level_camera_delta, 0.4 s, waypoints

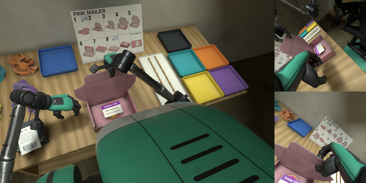R -43 617 478, -2 100 5, -38 -5 92, 22, tips 16 29 124, 23 66 125, 6 66 125, -10 40 65, -21 39 59. L -212 727 304, 0 100 0, -93 0 -38, 41, tips 15 -19 124, 21 -75 125, 4 -75 125, -13 -76 122, -27 -78 109. Base. Camera 1654, 11 84 53, 99 -13 0

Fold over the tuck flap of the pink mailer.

R500500500500500500493t500503501i500494501m500494501r500500501l500500501 L500500500500500500501t500500500i500499500m500500500r500499500l500499500
